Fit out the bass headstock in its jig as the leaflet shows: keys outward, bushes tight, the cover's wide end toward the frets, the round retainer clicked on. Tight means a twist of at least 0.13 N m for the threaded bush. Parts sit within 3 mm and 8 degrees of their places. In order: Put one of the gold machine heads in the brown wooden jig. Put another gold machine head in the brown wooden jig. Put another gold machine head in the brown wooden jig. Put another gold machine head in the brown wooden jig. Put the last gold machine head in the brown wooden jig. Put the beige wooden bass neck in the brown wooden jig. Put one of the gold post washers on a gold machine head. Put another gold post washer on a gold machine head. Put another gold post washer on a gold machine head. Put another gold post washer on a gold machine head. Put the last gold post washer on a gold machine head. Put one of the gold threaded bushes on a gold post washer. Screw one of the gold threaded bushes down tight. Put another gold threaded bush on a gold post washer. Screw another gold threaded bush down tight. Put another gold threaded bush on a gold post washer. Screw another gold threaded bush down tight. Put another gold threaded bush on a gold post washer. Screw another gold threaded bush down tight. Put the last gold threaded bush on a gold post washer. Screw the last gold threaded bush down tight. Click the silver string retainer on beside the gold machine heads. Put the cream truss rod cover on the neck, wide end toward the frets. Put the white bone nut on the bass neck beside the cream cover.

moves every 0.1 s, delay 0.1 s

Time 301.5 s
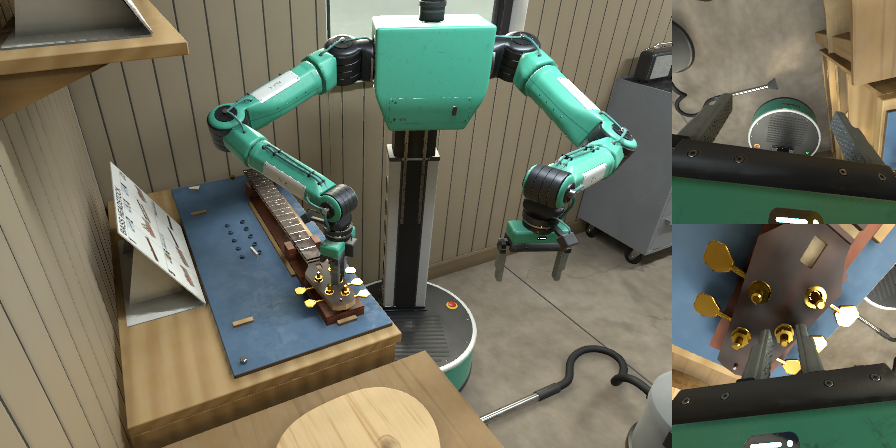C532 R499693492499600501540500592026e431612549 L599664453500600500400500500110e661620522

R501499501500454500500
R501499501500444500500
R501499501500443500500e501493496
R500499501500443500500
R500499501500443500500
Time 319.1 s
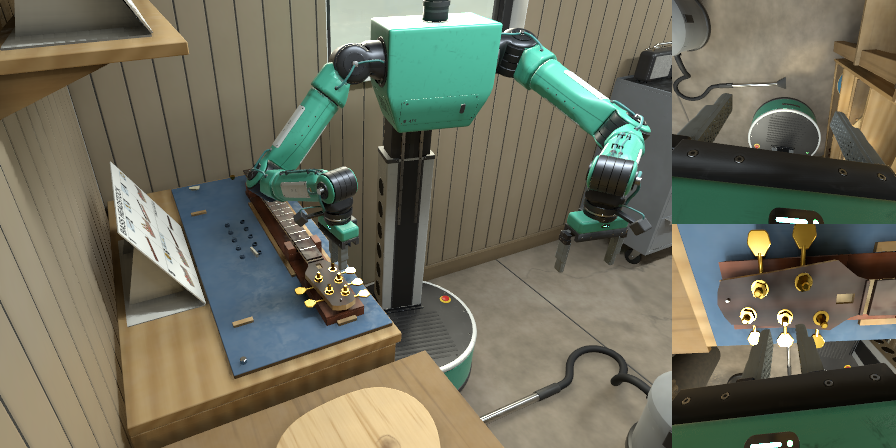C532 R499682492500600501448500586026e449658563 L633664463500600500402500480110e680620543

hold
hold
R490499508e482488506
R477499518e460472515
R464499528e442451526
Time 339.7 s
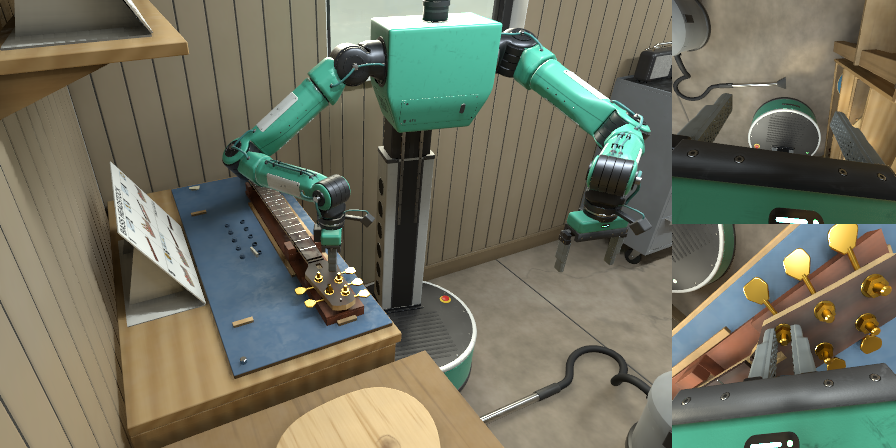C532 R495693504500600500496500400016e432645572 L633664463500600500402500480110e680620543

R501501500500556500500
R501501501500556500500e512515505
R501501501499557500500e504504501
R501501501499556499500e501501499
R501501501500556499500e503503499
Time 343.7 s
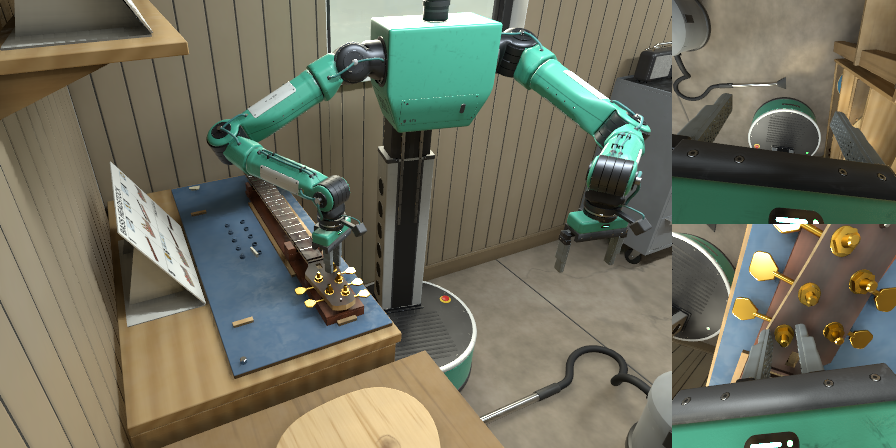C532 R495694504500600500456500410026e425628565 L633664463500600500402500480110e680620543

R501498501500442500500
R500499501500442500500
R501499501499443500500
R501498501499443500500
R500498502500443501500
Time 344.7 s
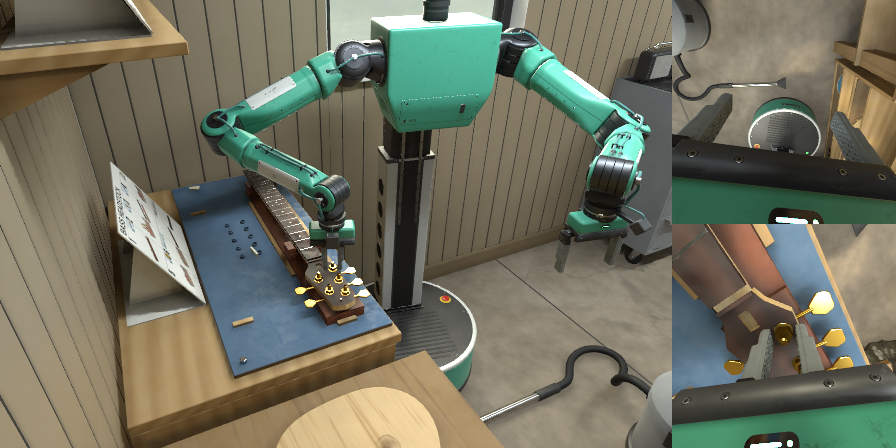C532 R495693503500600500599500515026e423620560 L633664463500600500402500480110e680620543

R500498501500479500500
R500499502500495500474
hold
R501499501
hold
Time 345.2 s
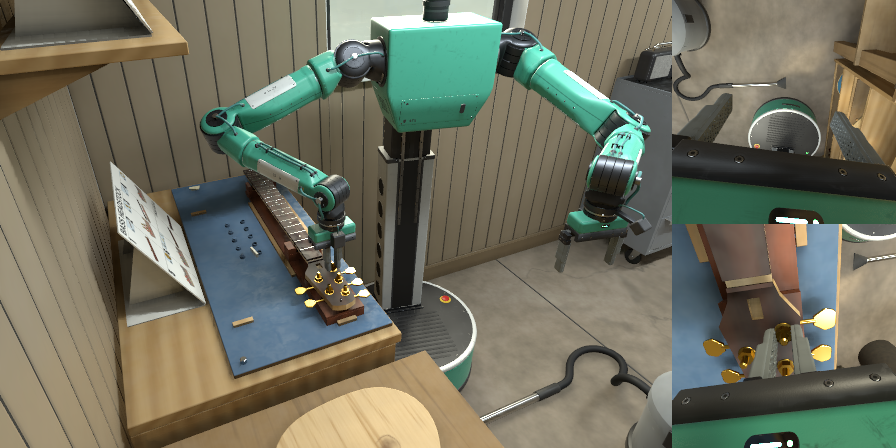C532 R495693503500600500590500544016e423618559 L633664463500600500402500480110e680620543

R501499501500513500500
R501499501500535500500
R501499501499550499500
R501499501499555500500
R501499501500556500500
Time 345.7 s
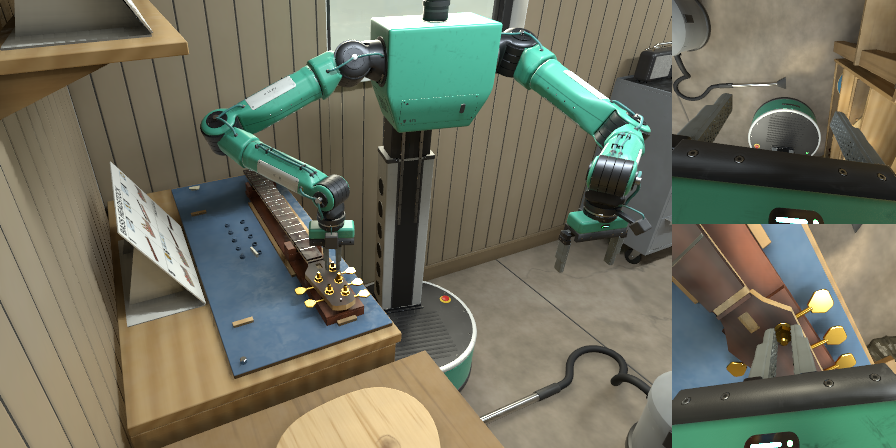C532 R495693503500600500599500490016e423619560 L633664463500600500402500480110e680620543

R501499501500556500500
R501499501500555500500
R501499501500556499500
R501499501500557499500
R501499501500556500500
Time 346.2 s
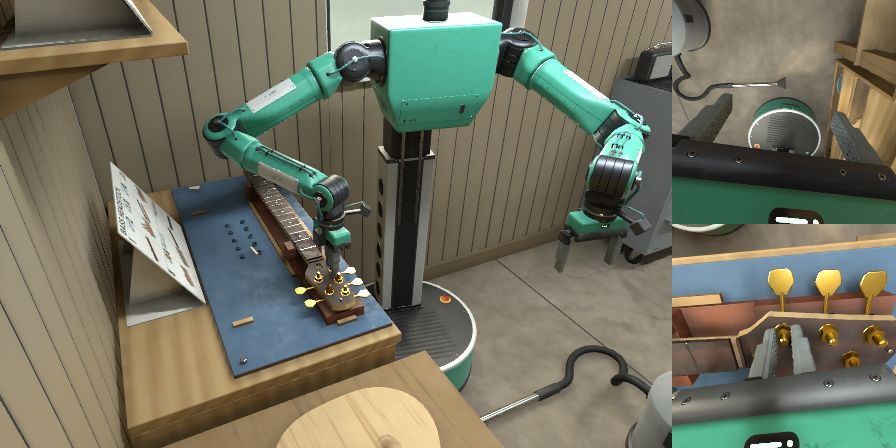C532 R495693504500600500539500408016e424623562 L633664463500600500402500480110e680620543

R501499501500555500500
R501499501500556500500
R501499501500556500500
R501499501500556500500
R501499501500556500500
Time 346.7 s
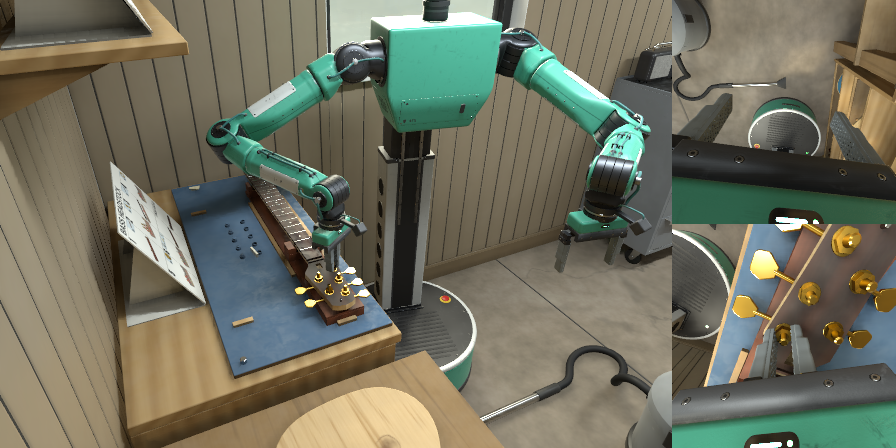C532 R495693504500600500439500420016e425628564 L633664463500600500402500480110e680620543

R501499501499556499500
R501499501499556499500
R501499501500556500500
R501499501500555500500
R501499501500556499500
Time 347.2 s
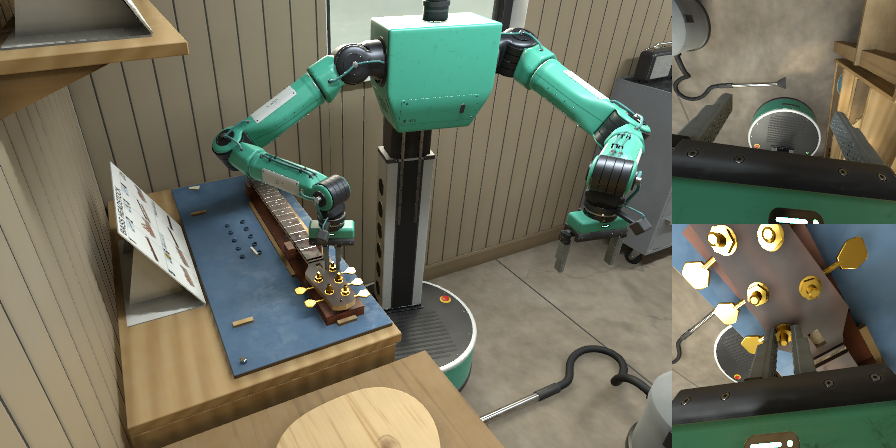C532 R495693504500600500400500503016e427635568 L633664463500600500402500480110e680620543

R501499501500556499500
R501499501499555500500
R501499501499556500500
R501499501500556499500
R501499501500556499500
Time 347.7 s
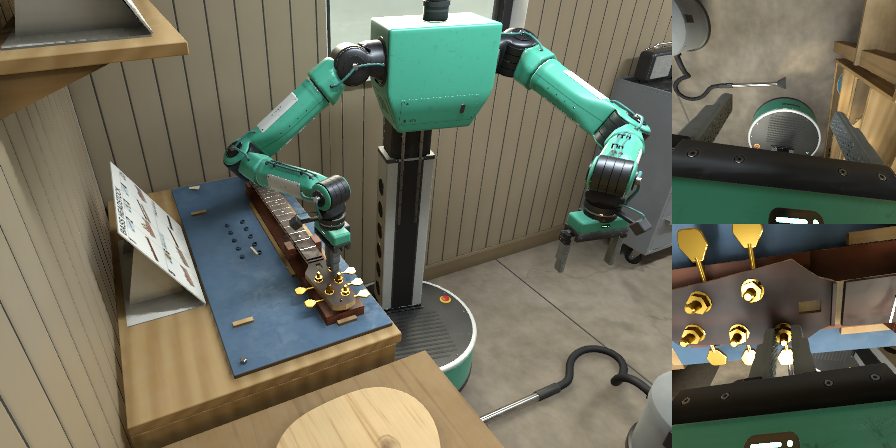C532 R495693504500600500463500593016e433645573 L633664463500600500402500480110e680620543

R501499501499556500500
R501499501499556500500
R501499501500556500500
R501499501500543500500
R501499501500520500500
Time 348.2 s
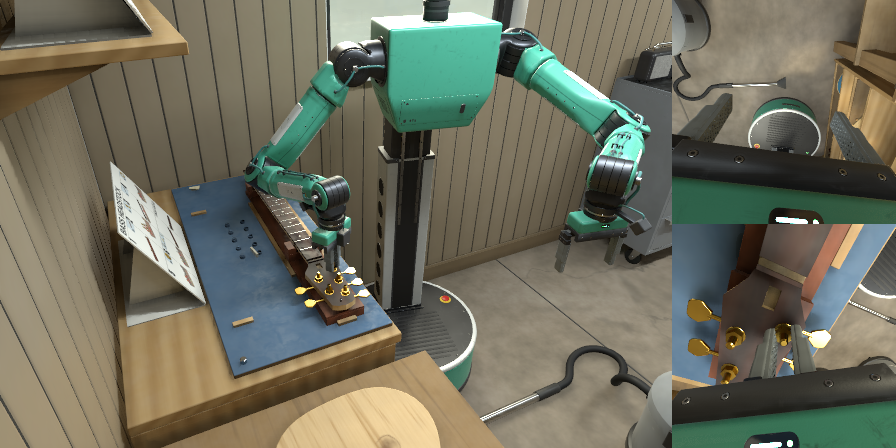C532 R495693504500600501562500579016e445660579 L633664463500600500402500480110e680620543

hold
hold
R501499501499500500515
R501499501500500500510
R501499501500500500500
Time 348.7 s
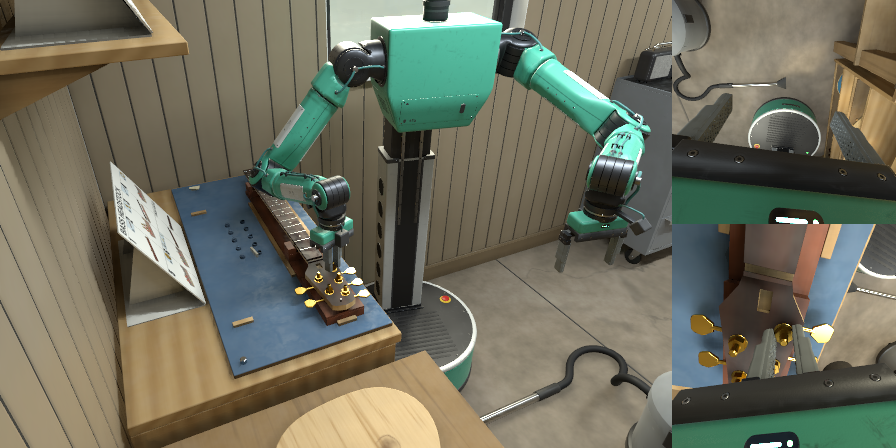C532 R495693504500600500569500572028e448663580 L633664463500600500402500480110e680620543

hold
R500499501500496500500
R500499501500475500500
R500499501500454500500
R500499501500444500500
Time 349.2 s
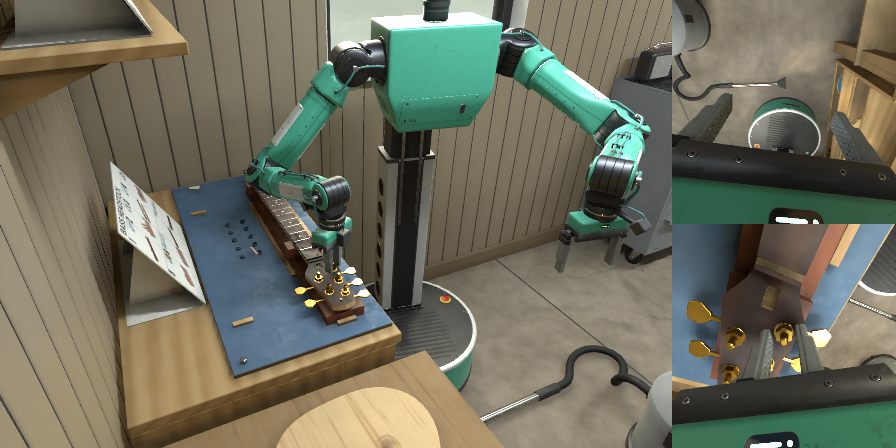C532 R495693504500600500548500587026e446661579 L633664463500600500402500480110e680620543

R501499501500443500500
R501498501500442500500
R501498502500442500500
R501498502500443500500
R500499501500443500500
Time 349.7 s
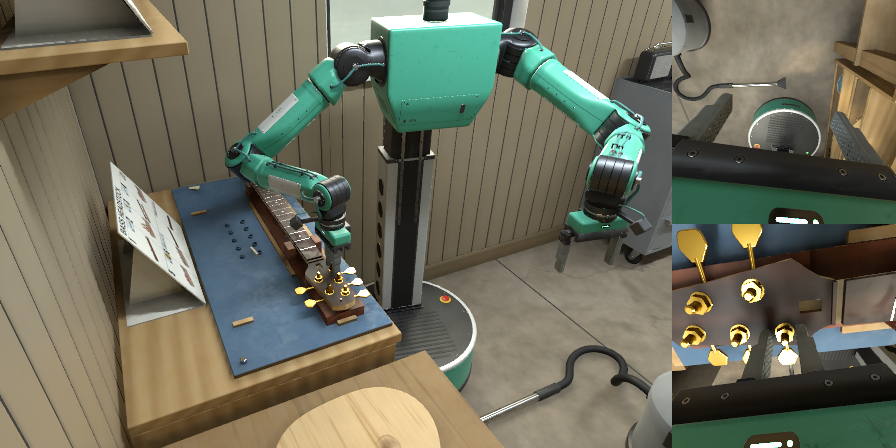C532 R495693504499600500445500584026e434647573 L633664463500600500402500480110e680620543

R500499501500443500500
R501499501500442500500
R501499501500442500500
R500498501500442500500
R500498501500443500500
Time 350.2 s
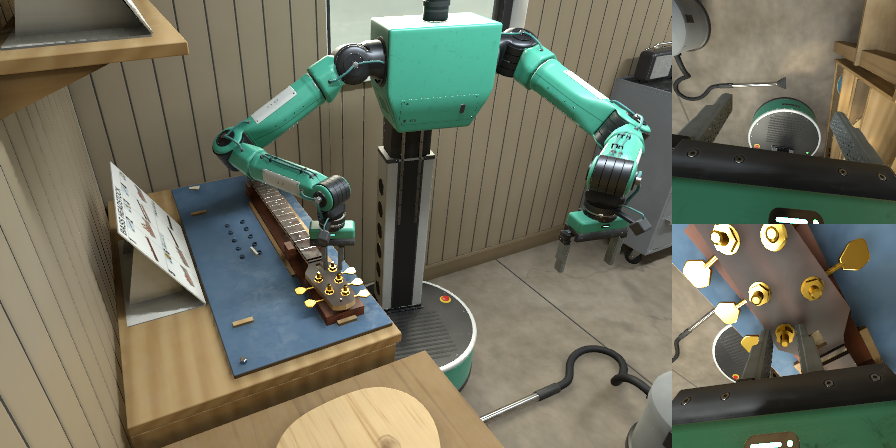C532 R495693503500600500400500491026e428635568 L633664463500600500402500480110e680620543

R501499502500442500500
R501499501500443500500
R501498501500443500500
R500498501500442500500
R501499501500443500500
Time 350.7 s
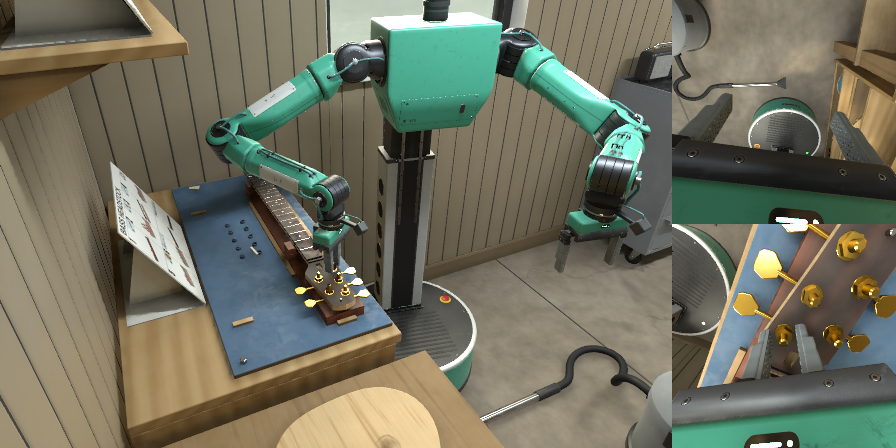C532 R495693504500600500462500407026e425627564 L633664463500600500402500480110e680620543

R501499501499443501500
R501499501499443500500
R501498501500442500500
R500498501500442501500
R500499501500442501500
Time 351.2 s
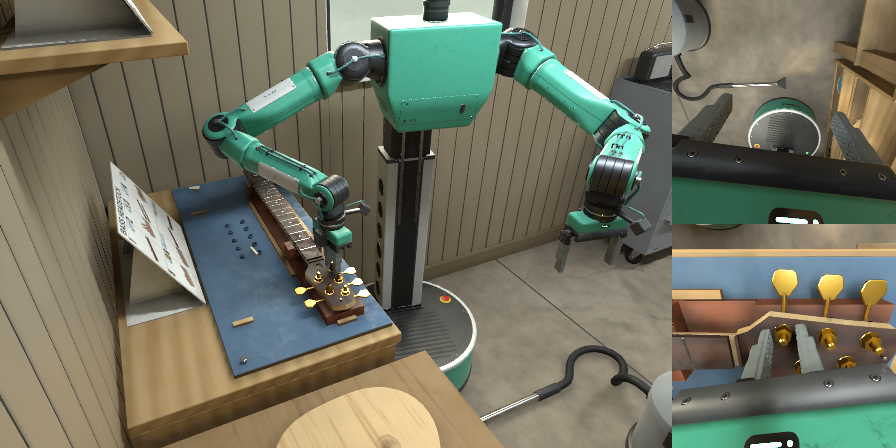C532 R495693503500600500565500424026e424623562 L633664463500600500402500480110e680620543

R501499501500447500500
R501498501500467499500
R501499502500488500474
hold
hold
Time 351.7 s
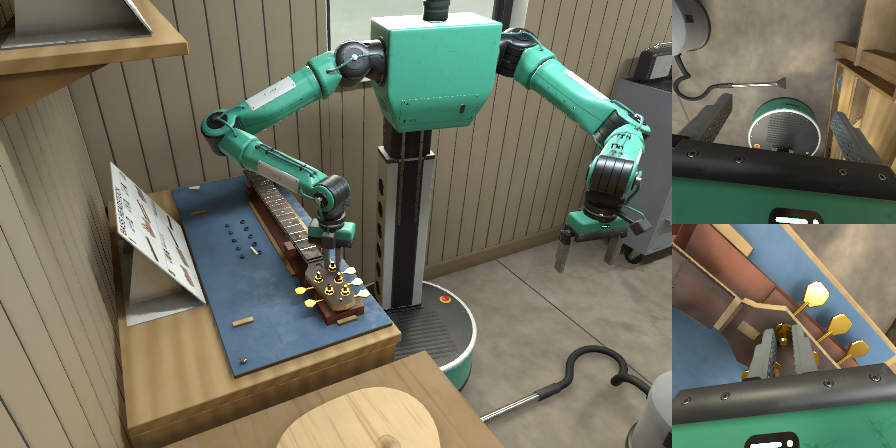C532 R495693504500600501597500477017e423620560 L633664463500600500402500480110e680620543

hold
R501499501500504500500
R501499501500524500500
R501499501499546500500
R501499501499556500500
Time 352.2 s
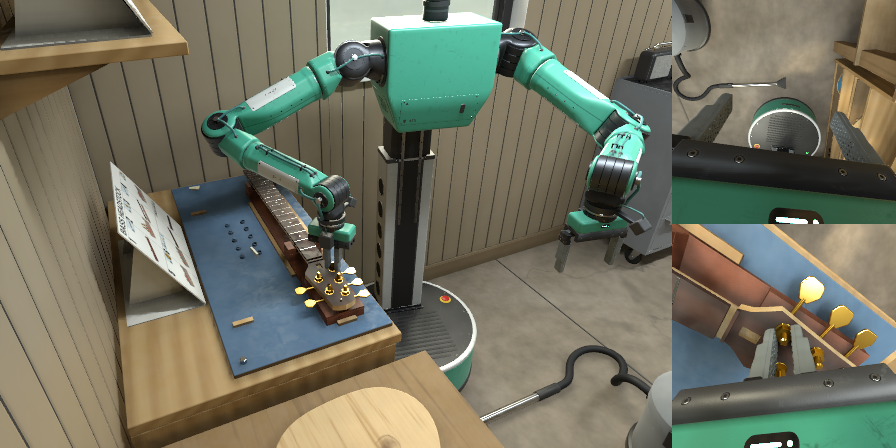C532 R495693504500600501588500453016e424621560 L633664463500600500402500480110e680620543

R501499501500558499500
R501499501500558499500
R501499501500557500500
R501499501500558500500
R501499501500558500500
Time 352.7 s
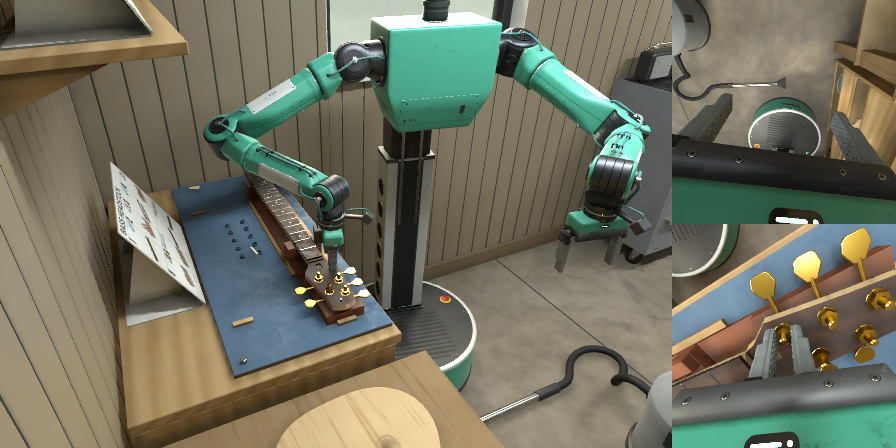C532 R495693504500600500499500400016e424624563 L633664463500600500402500480110e680620543

R501499501500557500500
R501499501500557499500
R501499500499558499500
R501499500500558500500
R501499500500557500500
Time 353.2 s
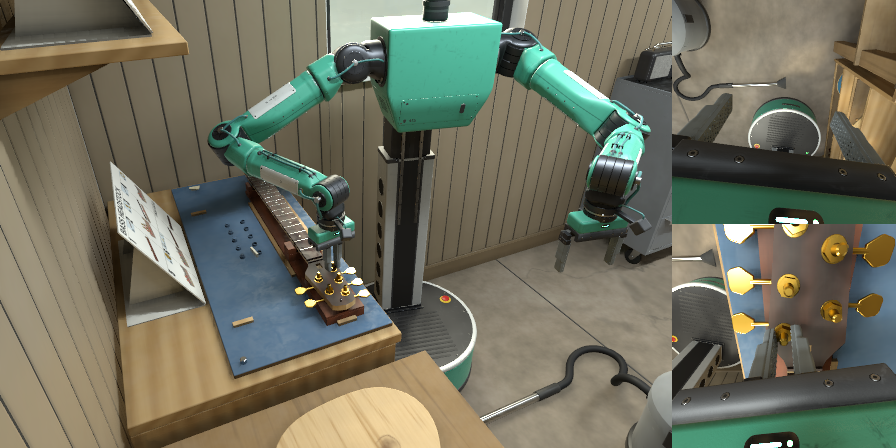C532 R495693504500600500411500454016e426630566 L633664463500600500402500480110e680620543

R501499501500558500500
R501499501499557500500
R501499501499557500500
R501499500500558499500
R501499500500558499500
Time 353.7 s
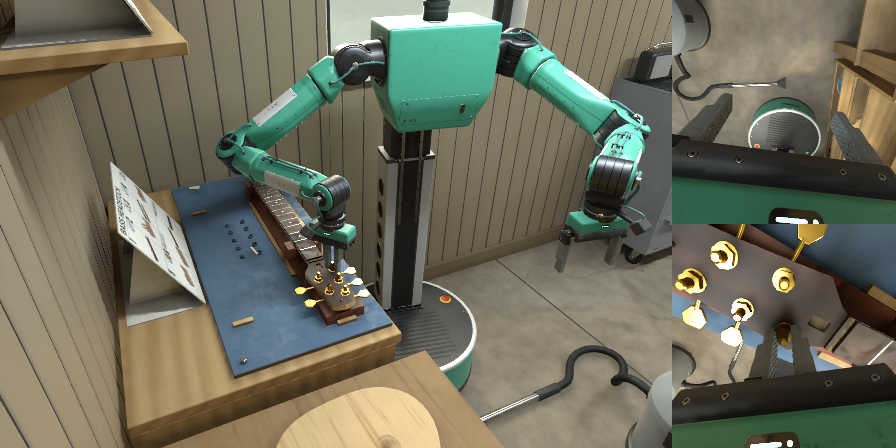C532 R495693504500600500419500558016e429638569 L633664463500600500402500480110e680620543

R501499500499558500500
R501499501499557500500
R501499501499558500500
R501499501499557500500
R501499501500557500500
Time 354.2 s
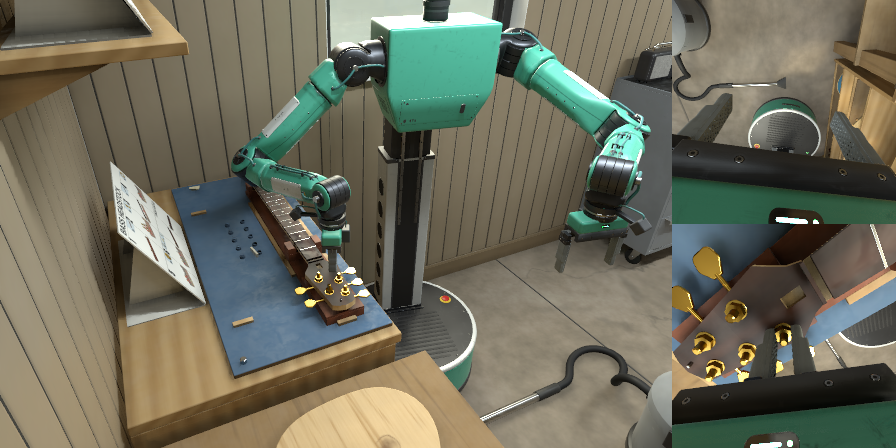C532 R495693504500600500514500599016e437651575 L633664463500600500402500480110e680620543

R501499501500553500500
R501499501500533500500
R501499501499512500500
hold
hold
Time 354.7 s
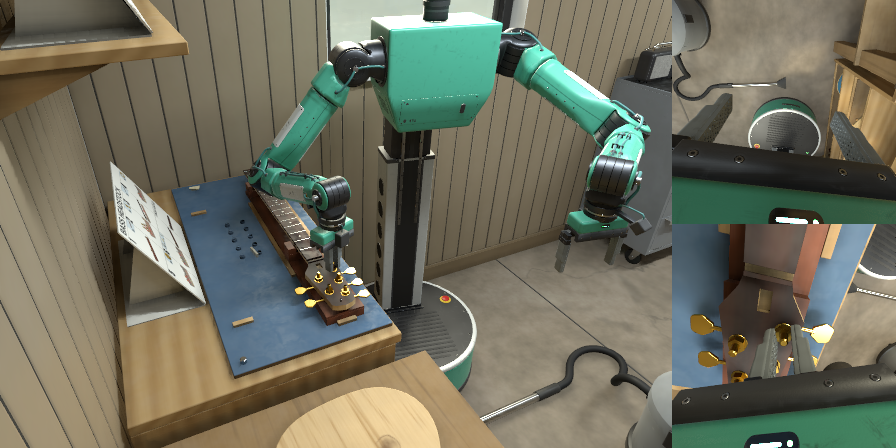C532 R495694504500600500569500572016e447662580 L633664463500600500402500480110e680620543

hold
R501499501500500500500
hold
hold
R501499501500500500515
R501499501500500500510
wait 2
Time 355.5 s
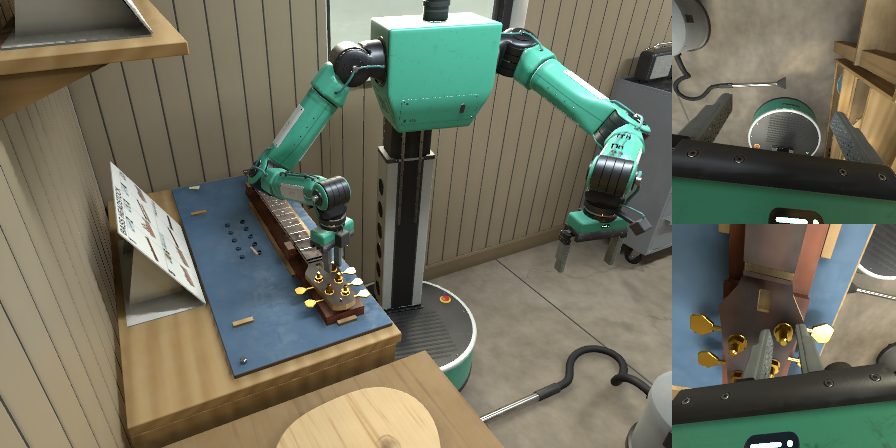C532 R495694504499600500569500572026e447662579 L633664463500600500402500480110e680620543

R501499501500487500500
R501499501500465500500
R500498501500450500500e475474488
R500498501500446500500
R500499501500446500500
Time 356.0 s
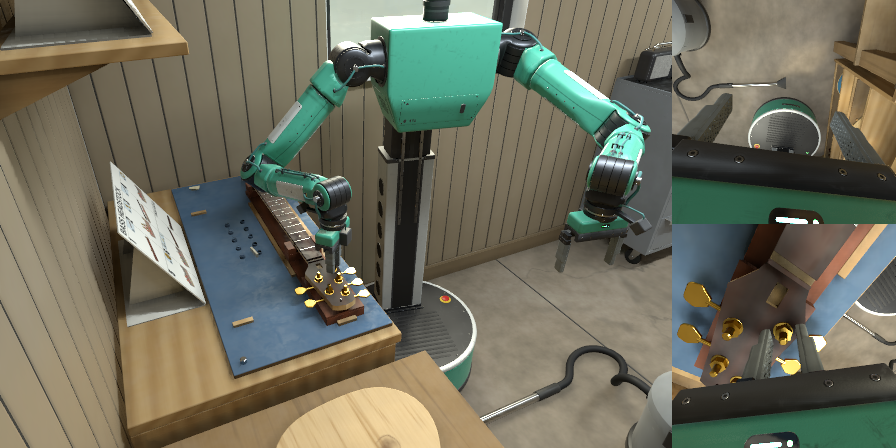C532 R495694504499600500530500595026e441656577 L633664463500600500402500480110e680620543

R501499501500445500500
R501498501500445500500
R500499502500445500500
R500499502500446500500
R501499501500446500500
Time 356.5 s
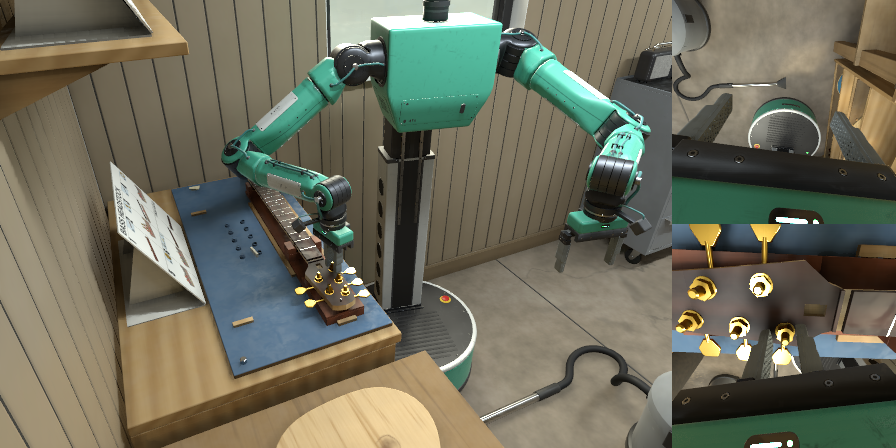C532 R495694504499600500433500574026e431642571 L633664463500600500402500480110e680620543

R501498501500444500500
R500498501500445500500
R500499501500445500500
R501499501500445500500
R501499501500446500500
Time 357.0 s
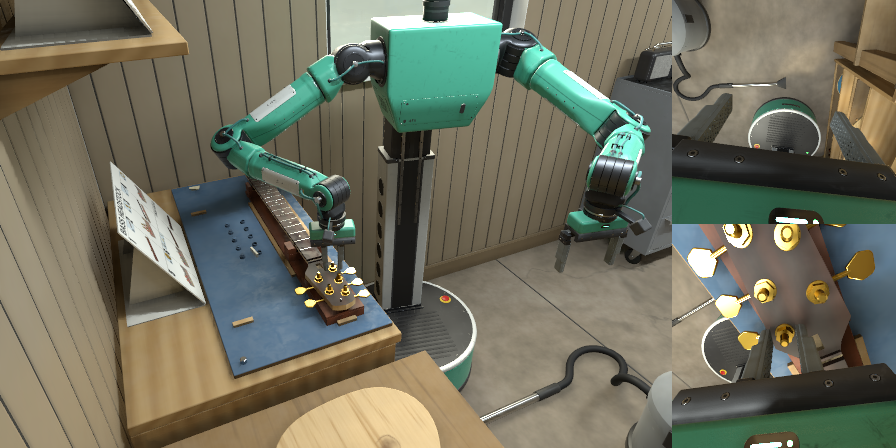C532 R495694504500600500402500479026e426632567 L633664463500600500402500480110e680620543

R501499501500445501500
R500499501500444501500
R501498501500445500500
R501498501500445500500
R500499501500445500500
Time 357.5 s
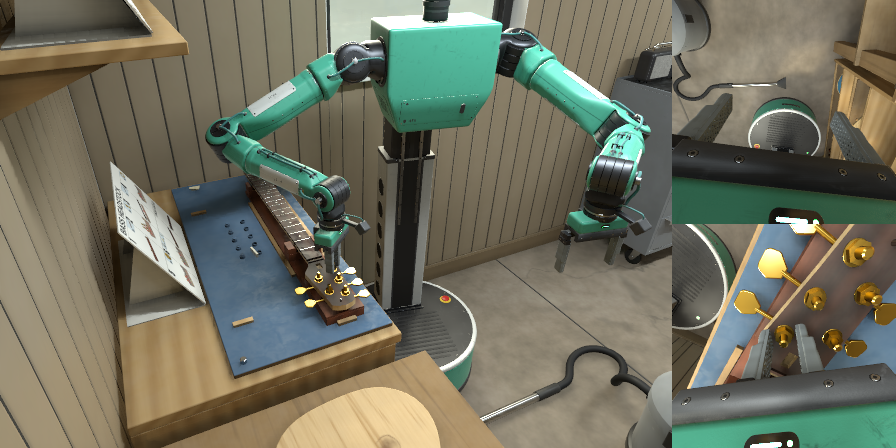C532 R495694503500600500469500405026e425626563 L633664463500600500402500480110e680620543

R500499501500458500500
R501499501499479500500
R501499501499495500474
R501499502
hold
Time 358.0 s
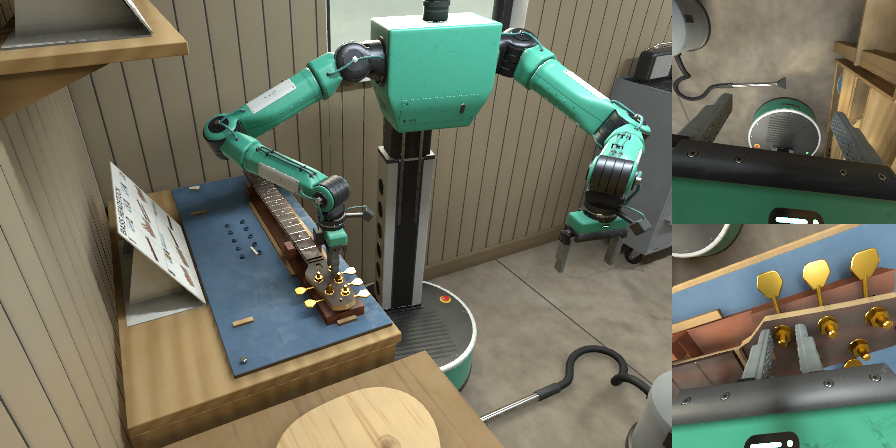C532 R495694503500600500528500404018e424624562 L633664463500600500402500480110e680620543

hold
R501499501500512500500
R501499501500533500500
R501499501500548500500
R501499501501553500500
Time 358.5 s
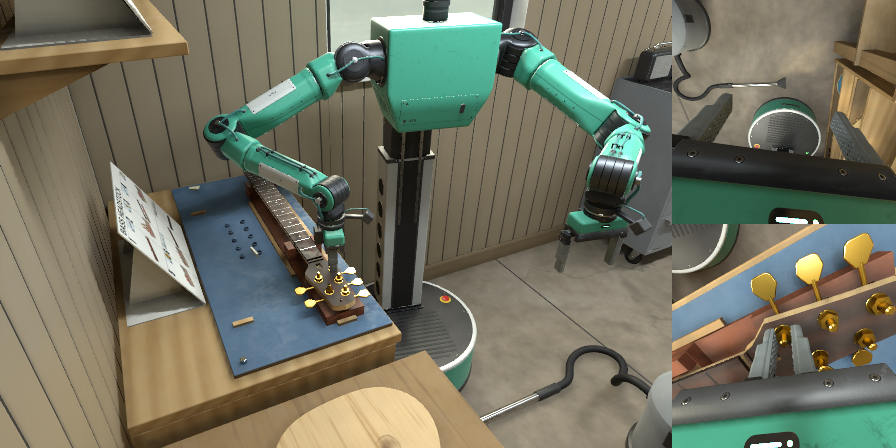C532 R495694504500600500505500400016e424625563 L633664463500600500402500480110e680620543

R501499501500553499500
R501499501500553499500
R501499501500553499500
R501499501500553500500
R501499501500553500500
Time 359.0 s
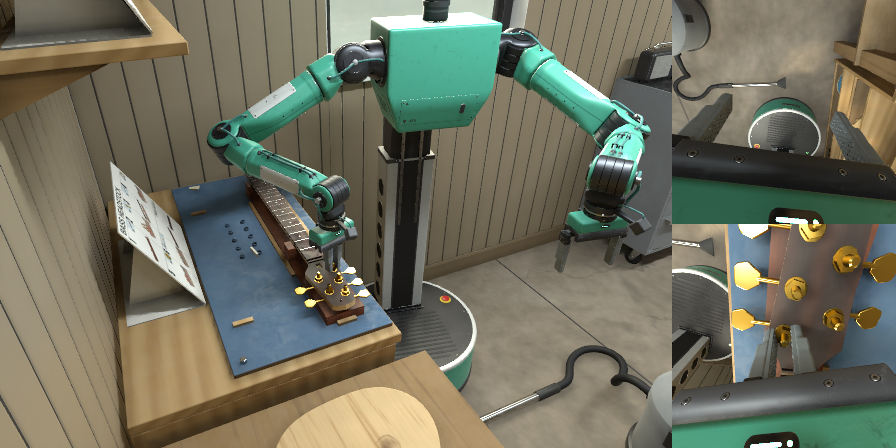C532 R495694504500600500419500442016e426630565 L633664463500600500402500480110e680620543

R502499501500554499500
R502499501500553499500
R502499501500552499500
R502499501500553499500
R502499501500554499500
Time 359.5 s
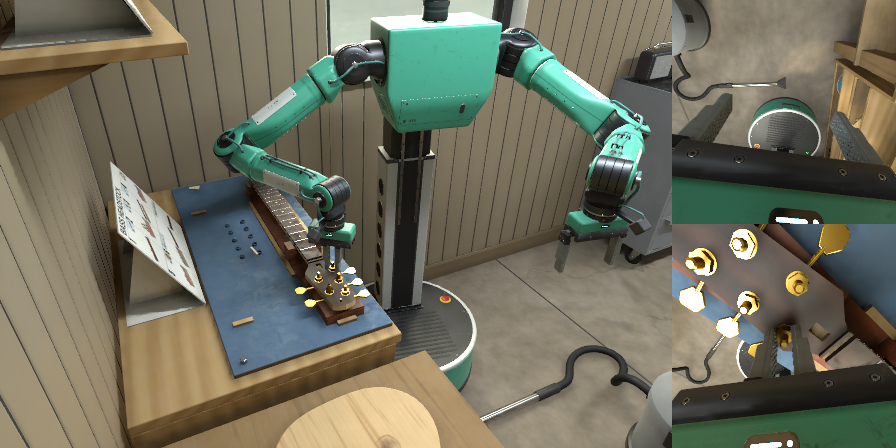C532 R495694504500600500407500538016e429637569 L633664463500600500402500480110e680620543

R502499501499554500500
R502499501499553500500
R502499501500542499500
R501499500500521499500
R501499500499506500500
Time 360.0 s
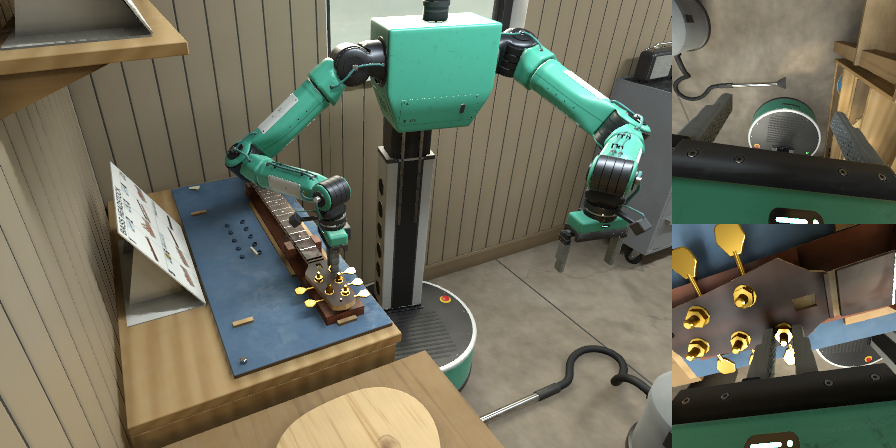C532 R495694504500600500470500595019e434647573 L633664463500600500402500480110e680620543

hold
hold
R501499501500500500514
R501499501500500500507
hold
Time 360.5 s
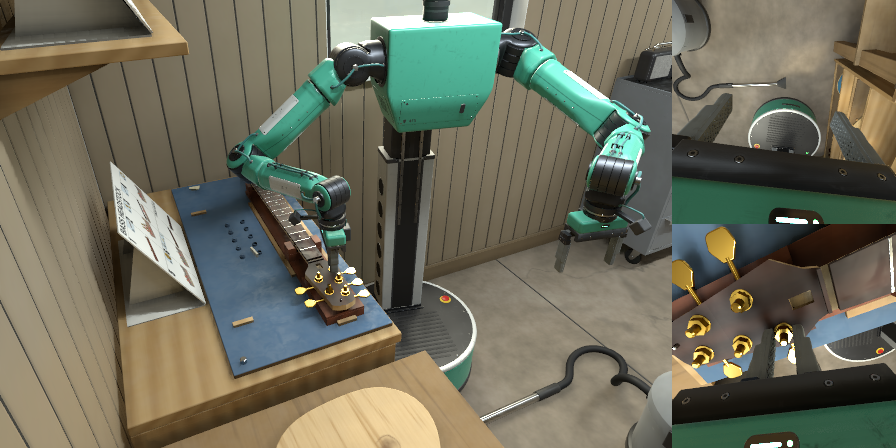C532 R495694504500600500481500598031e435648573 L633664463500600500402500480110e680620543

hold
R500491501
R500478501
R497471497
R492474490e495488487
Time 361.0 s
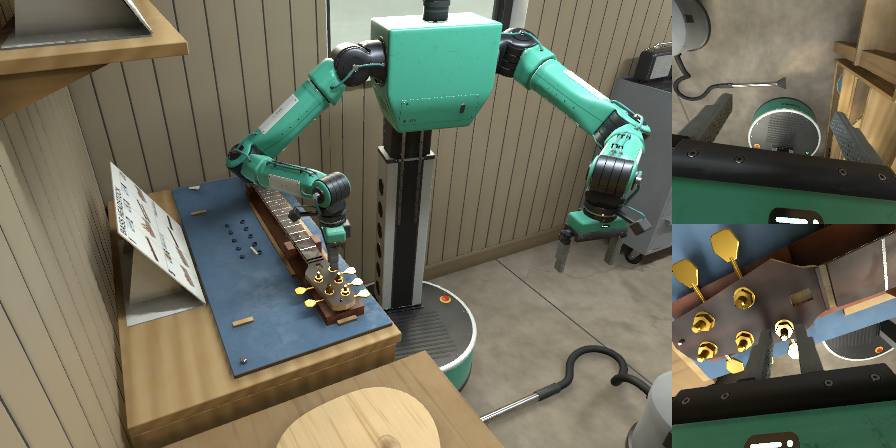C532 R495689504500600500481500598026e434647573 L633664463500600500402500480110e680620543

R491483488500499500500e492484486
R492492490e493486489
R490497488e497490491
R484499481
R476499470
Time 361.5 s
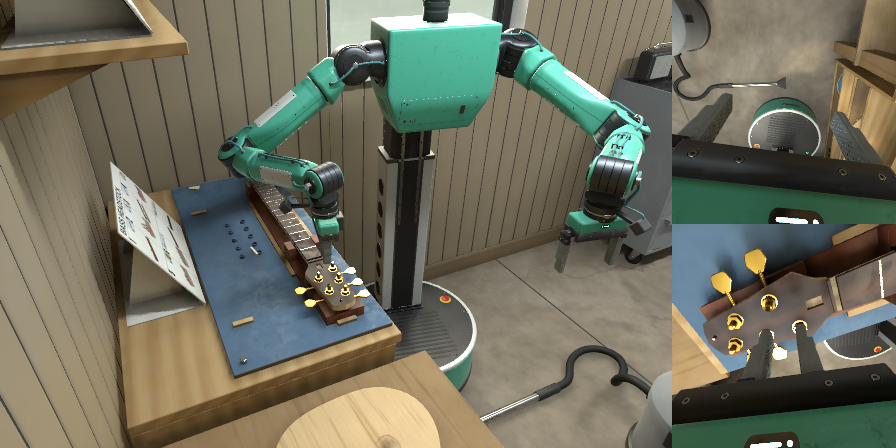C532 R490682497500600500480500598026e431640567 L633664463500600500402500480110e680620543

R468499459499499500500
R463499452499498500504
R460499449
R460498449500499501497
R460498449499499501500
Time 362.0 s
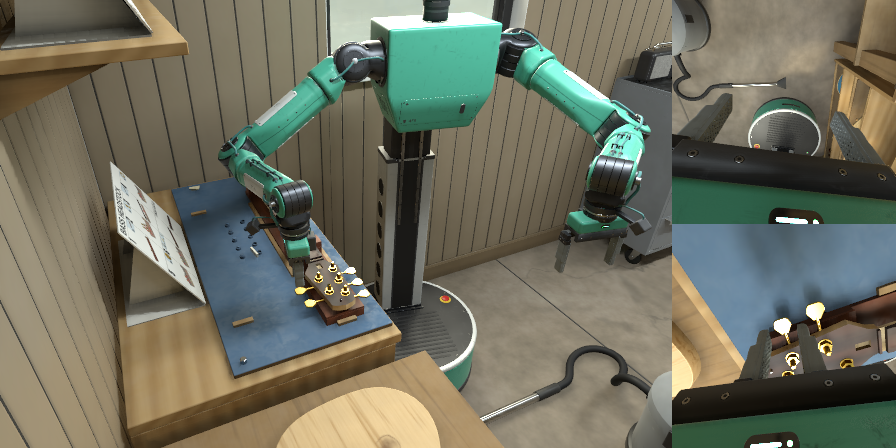C532 R473682474501600500478500598030e434637558 L633664463500600500402500480110e680620543

R460498448499499501500
R460498449499499501500
R464501454499499501500
R470507462499499501500
R480516474499499501500
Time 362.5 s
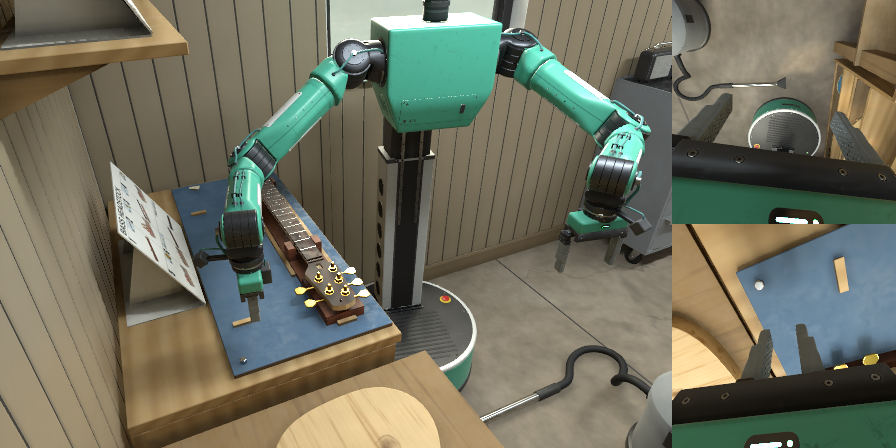C532 R452683446501600501476499597027e445633538 L633664463500600500402500480110e681620543

R490526488
R496530496
R500527500
R502518501
R501508502
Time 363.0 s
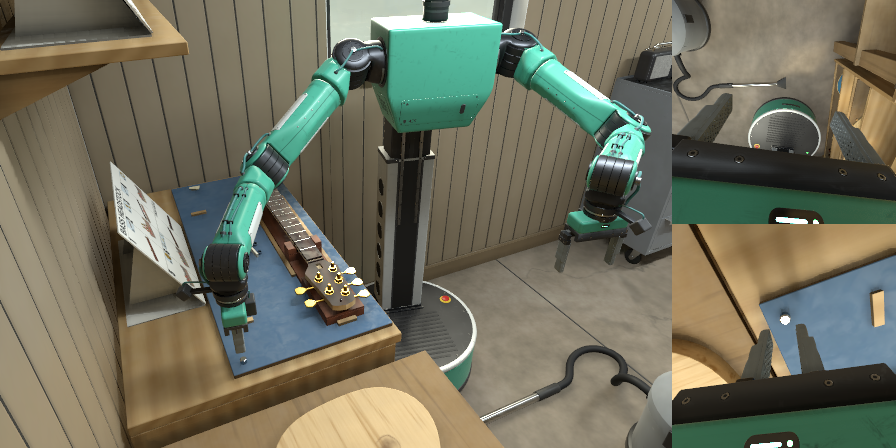C532 R446696438501600501476500597027e454633530 L633664463500600500402500480110e681620543

hold
hold
hold
hold
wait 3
R501505502
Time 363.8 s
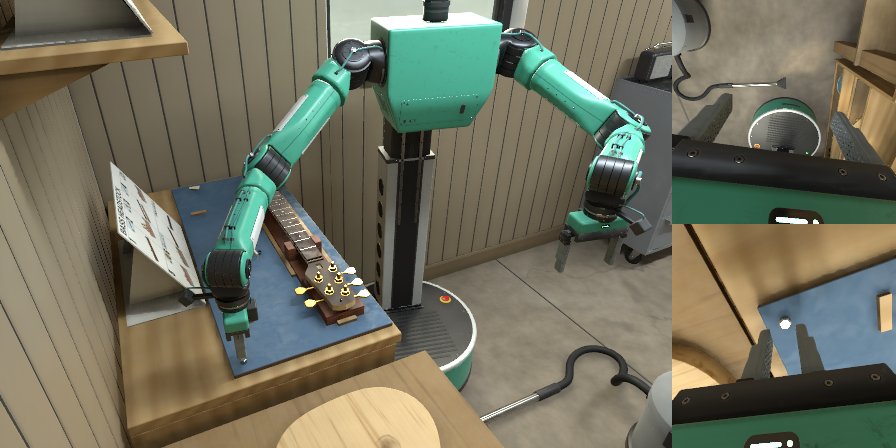C532 R446699438500600500476500597027e454634530 L633664463500600500402500480110e681620543

R501512502
R502514503
R502511502
R501509502
R501507502
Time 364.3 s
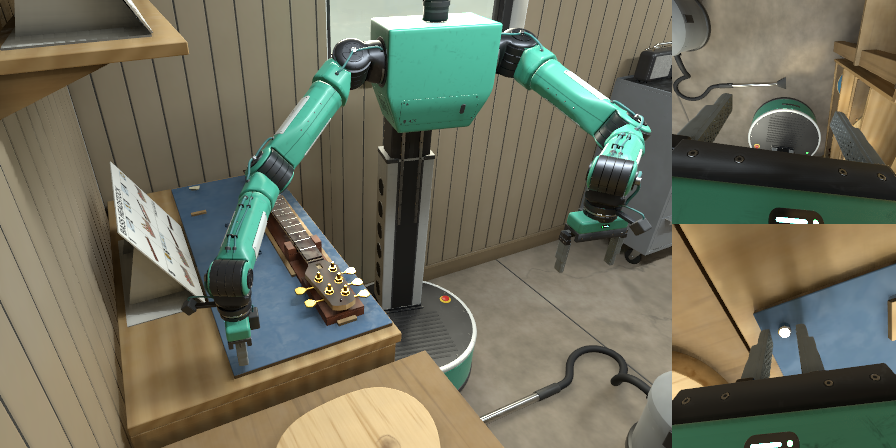C532 R446705438500600500476500597027e456636530 L633664463500600500402500480110e681620543

R501504502
R501500501
hold
hold
R501498502500500500473
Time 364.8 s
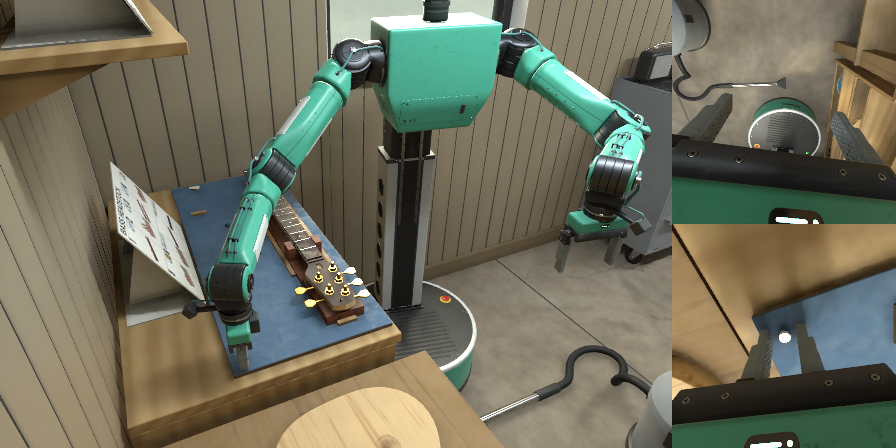C532 R446707438500600500476500597027e457636530 L633664463500600500402500480110e681620543

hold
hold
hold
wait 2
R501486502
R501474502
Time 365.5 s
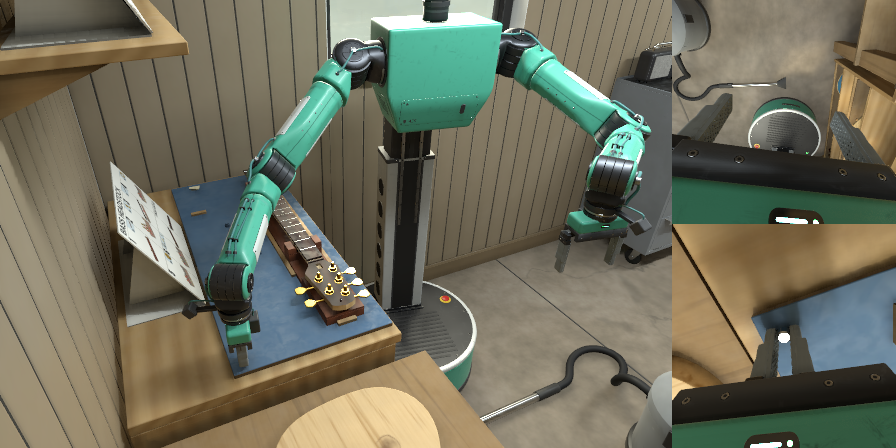C532 R446707438500600500476500597014e457636530 L633664463500600500402500480110e681620543

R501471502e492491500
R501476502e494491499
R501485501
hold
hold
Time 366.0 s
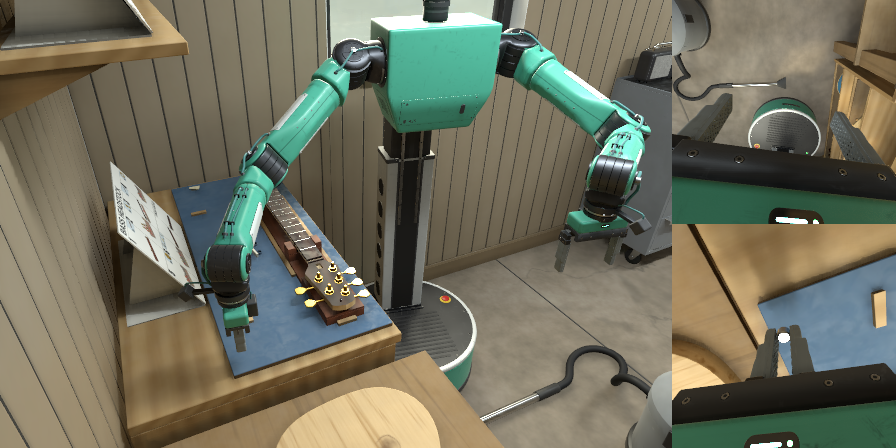C532 R446696438500600500476500597014e453633531 L633664463500600500402500480110e681620543

R501499502
hold
hold
hold
hold
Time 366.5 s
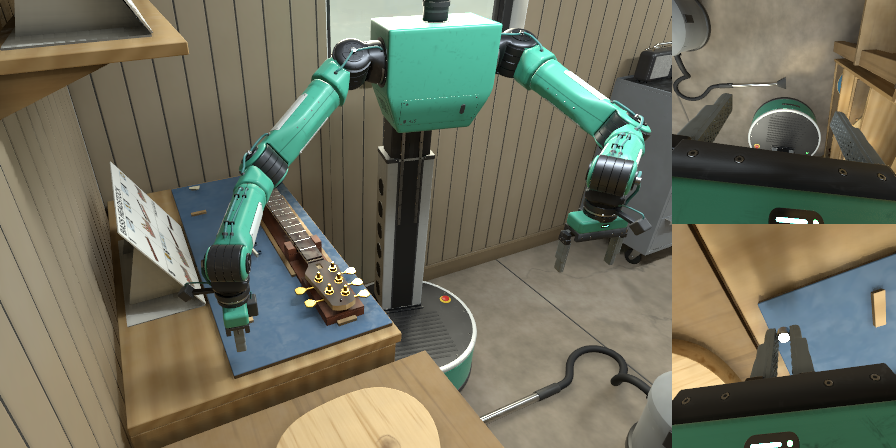C532 R446696438500600500476500597014e453633531 L633664463500600500402500480110e681620543

R501499502
hold
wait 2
R501484502
R504470504499499500500
R516465511499496500500
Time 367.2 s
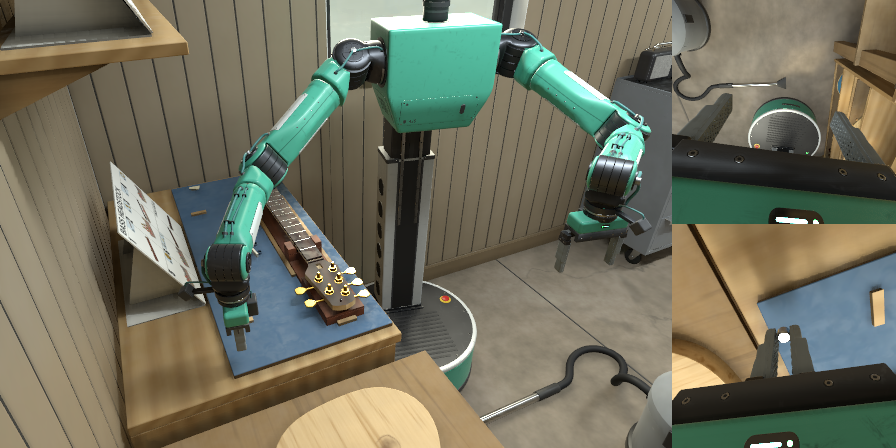C532 R446694438500600500476500597014e452633531 L633664463500600500402500480110e681620543

R530470520500492500500
R544481528501489500500
R553493533501487500500
R557499535501486499500e495511515
R557500535501486499500
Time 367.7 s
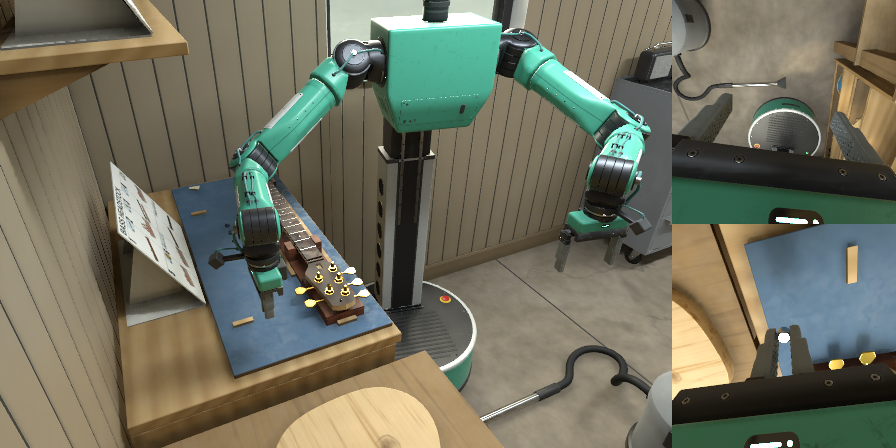C532 R464682450499600499460500592014e444635541 L633664463500600500402500480110e681620543

R558500536501486499500
R557500536500486499500
R552501532500487500500
R544503527501489500500
R528510517501493499500
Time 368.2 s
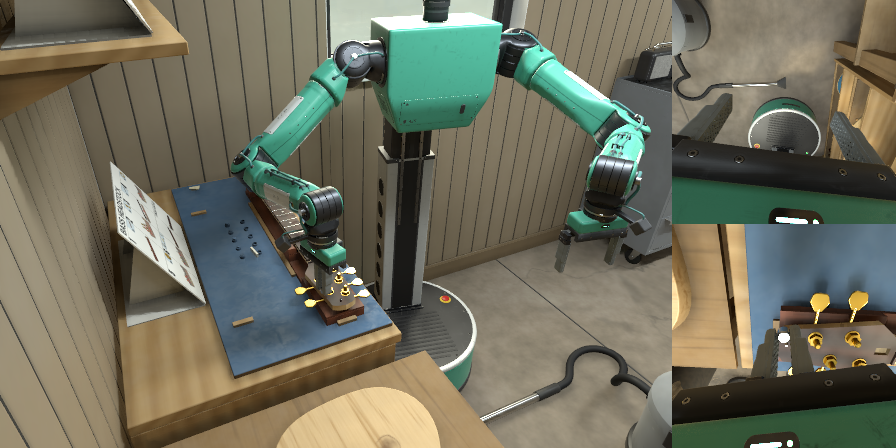C532 R493682468499600499438500579014e444641547 L633664463500600500402500480110e681620543

R513516508
R504512503500499500500
hold
R500499501
hold
